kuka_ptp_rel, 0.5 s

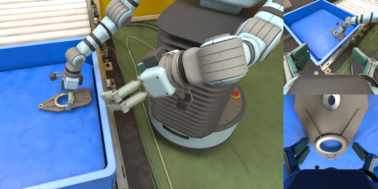R joints 26 25 34 16 -43 -158, 433 -479 308, 29 -24 -93, 63 78 0, 120. L joints 59 -13 55 45 -99 -66, 525 -74 686, 0 -80 -60, -100 0 0, 120. Torso joints 5. Camera 799 131 1011, -59 -34 -73, -51 86 1

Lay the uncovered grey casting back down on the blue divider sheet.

R: PTP_REL {A1 -10.27, A2 10.11, A3 36.15, A4 6.66, A5 -26.07, A6 9.12}
L: PTP_REL {A1 0.07, A2 0.02, A3 -0.21, A4 0.02, A5 0.09, A6 -0.08}
